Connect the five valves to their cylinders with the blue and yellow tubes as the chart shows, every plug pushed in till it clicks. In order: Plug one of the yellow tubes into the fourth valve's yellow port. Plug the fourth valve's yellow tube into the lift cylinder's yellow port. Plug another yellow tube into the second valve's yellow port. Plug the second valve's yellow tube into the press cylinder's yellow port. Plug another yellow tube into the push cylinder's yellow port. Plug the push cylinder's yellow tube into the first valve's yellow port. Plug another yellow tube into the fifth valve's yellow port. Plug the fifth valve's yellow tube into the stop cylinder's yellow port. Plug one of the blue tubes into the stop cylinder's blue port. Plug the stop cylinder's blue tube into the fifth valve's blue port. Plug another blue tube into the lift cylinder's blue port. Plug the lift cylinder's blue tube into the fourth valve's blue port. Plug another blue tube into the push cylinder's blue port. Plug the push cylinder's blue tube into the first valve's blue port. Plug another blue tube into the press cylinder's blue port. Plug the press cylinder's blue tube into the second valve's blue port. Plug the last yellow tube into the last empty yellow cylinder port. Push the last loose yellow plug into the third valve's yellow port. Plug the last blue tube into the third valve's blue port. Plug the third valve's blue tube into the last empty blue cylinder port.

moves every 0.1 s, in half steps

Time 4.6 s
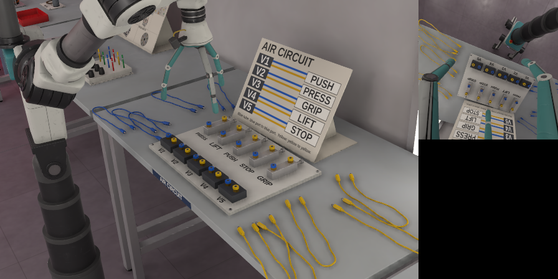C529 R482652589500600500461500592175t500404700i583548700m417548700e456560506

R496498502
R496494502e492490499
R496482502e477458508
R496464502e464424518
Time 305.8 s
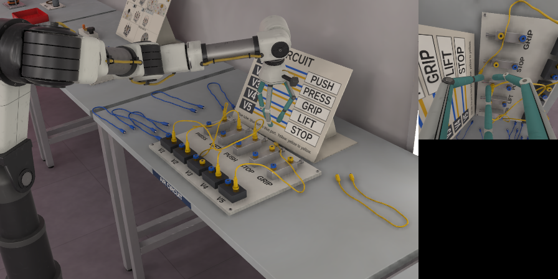C529 R534696634498599514401500486024t500482700i516509700m484509699e445629599

R515496455 B512513500
R515496455 B512513500
R517498454 B511514500
R517496456 B511514500
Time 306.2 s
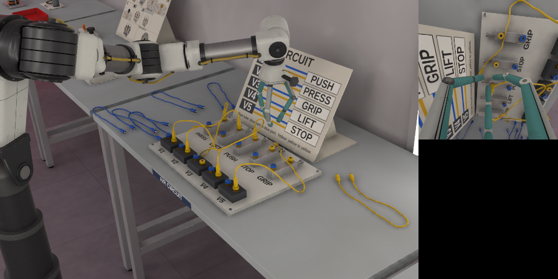C529 R534696634498599514401500486024t500482700i516509700m484509699e444630604

R515496457 B511513500
R515496457 B512513500
R515498455 B512514500
R515498455e526514481 B511514500
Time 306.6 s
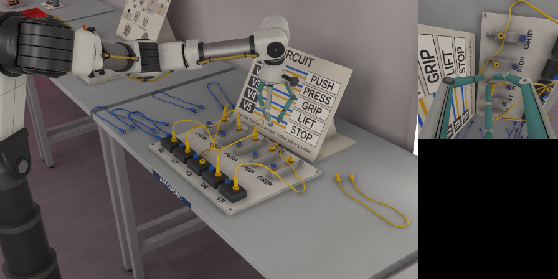C529 R534696634498599514401500486024t500482700i516509700m484509699e443631610

R513498457e526512481 B511513500
R513496457 B511513500
R517496458 B511513500
R515498459 B511512500
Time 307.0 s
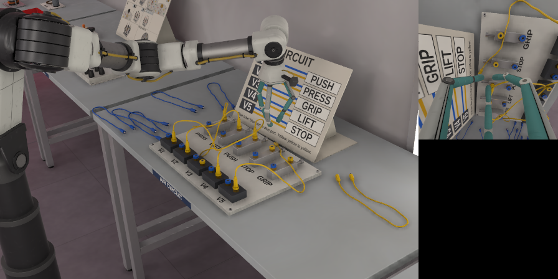C529 R534696634498599514401500486024t500482700i516509700m484509699e443633614

R513496459 B511512500
R513498459 B510512500
R515496459 B510512500
R512496461 B510512501
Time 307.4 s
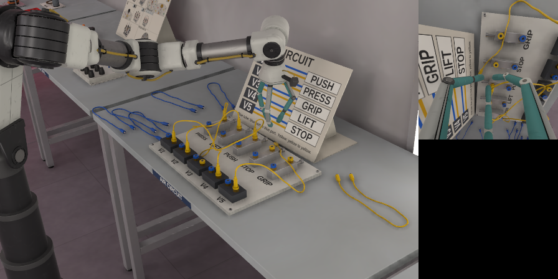C529 R534696634498599514401500486024t500482700i516509700m484509699e442634619

R512496463 B510512501
R510498465 B509511500
R512496465 B509510500
R512496465 B509510500
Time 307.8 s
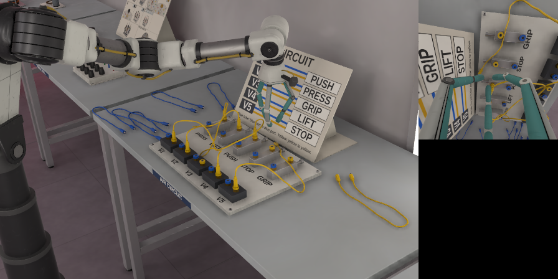C529 R533696634498599514401500486024t500482700i516509700m484509699e442635623

R512496467 B508510500
R509498469 B508509500
R507496471 B507509500
R509496471 B507508500
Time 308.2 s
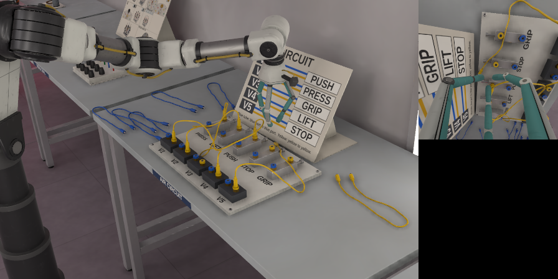C529 R534696634498599514401500486024t500482700i516509700m484509699e442635626

R509496473 B507508500
R507496475 B507508500
R507498477 B506507500
R504496478 B505506500
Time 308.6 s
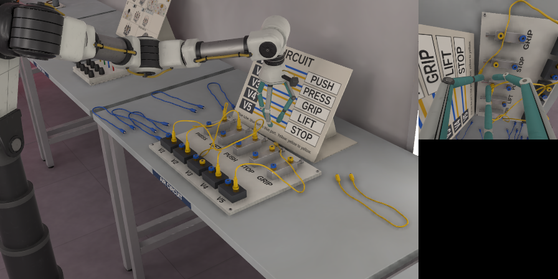C529 R534696634498599514401500486024t500482700i516509700m484509699e443635629

R504496478 B505506500
R506498479 B505506500
R504496482 B504505500
R504496486 B503504500
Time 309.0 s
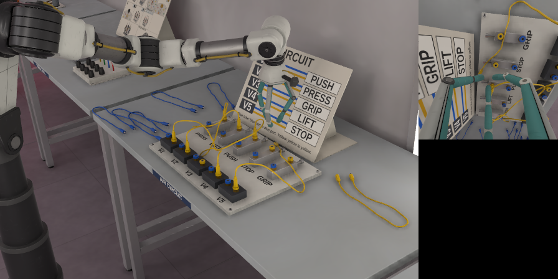C529 R534696633498599514401500486024t500482700i516509700m484509699e443636630

R502496486 B503504500
R502498486 B503503500
R501498490 B503503500
R501496492
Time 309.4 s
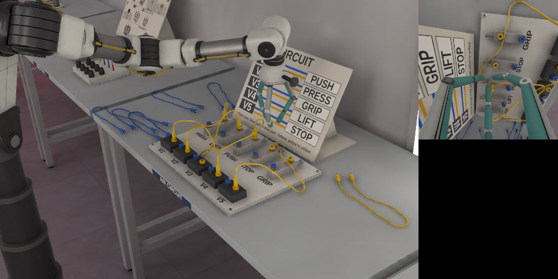C529 R534696633498599514401500486024t500482700i516509700m484509699e443636631

R499496494 B501501500
R499496494
hold
hold
